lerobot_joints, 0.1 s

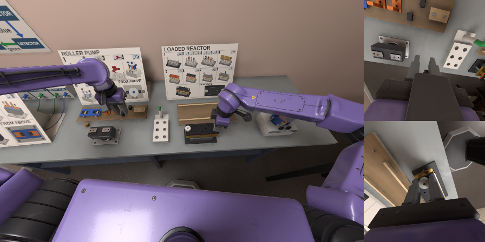R joints 103 47 72 120 65 93 140, 419 -135 99, 1 1 -100, -99 11 -1, 24. L joints 159 55 17 121 -42 -80 69, 425 308 162, 0 0 -100, 15 -99 0, 25. Torso joints 779. Base. Head 5 59. Camera 118 7 620, 52 5 -85, 9 -100 0
{"right_j1.pos": 102.6, "right_j2.pos": 46.9, "right_j3.pos": 72.2, "right_j4.pos": 120.0, "right_j5.pos": 65.2, "right_j6.pos": 93.1, "right_j7.pos": 140.1, "right_grip.pos": 26, "left_j1.pos": 158.7, "left_j2.pos": 54.5, "left_j3.pos": 16.9, "left_j4.pos": 120.7, "left_j5.pos": -41.6, "left_j6.pos": -79.8, "left_j7.pos": 68.9, "left_grip.pos": 27, "t1.pos": 779.0, "forward.pos": 0.0, "left.pos": 0.0, "turn_left.pos": 0.0, "pan.pos": 5.0, "tilt.pos": 58.6}

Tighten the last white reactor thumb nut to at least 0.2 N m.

{"right_j1.pos": 100.7, "right_j2.pos": 47.1, "right_j3.pos": 74.1, "right_j4.pos": 119.4, "right_j5.pos": 64.1, "right_j6.pos": 94.9, "right_j7.pos": 160.9, "right_grip.pos": 21, "left_j1.pos": 158.6, "left_j2.pos": 54.4, "left_j3.pos": 17.0, "left_j4.pos": 120.7, "left_j5.pos": -41.5, "left_j6.pos": -79.8, "left_j7.pos": 69.0, "left_grip.pos": 27, "t1.pos": 778.9, "forward.pos": 0.0, "left.pos": 0.0, "turn_left.pos": 0.0, "pan.pos": 5.0, "tilt.pos": 58.6}
